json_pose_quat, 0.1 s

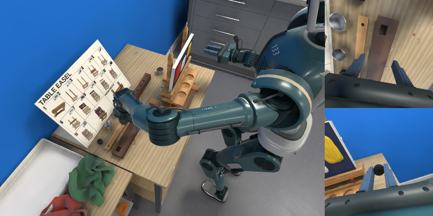R 417 -134 208, 98 9 -17, 9 -100 0, 24. L 496 384 69, 0 0 -100, -97 -23 1, 67. Base. Camera 89 699 921, 34 -46 -82, -80 -60 1
{"right": {"position": [0.417, -0.134, 0.208], "rotation": [0.028, -0.765, -0.035, -0.643], "gripper": 0.024}, "left": {"position": [0.496, 0.384, 0.069], "rotation": [0.003, 0.784, -0.621, -0.001], "gripper": 0.067}, "base": [0.000, 0.000, 0.000]}

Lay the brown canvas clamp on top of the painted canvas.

{"right": {"position": [0.417, -0.134, 0.207], "gripper": 0.000}, "left": {"position": [0.496, 0.384, 0.066], "gripper": 0.064}}
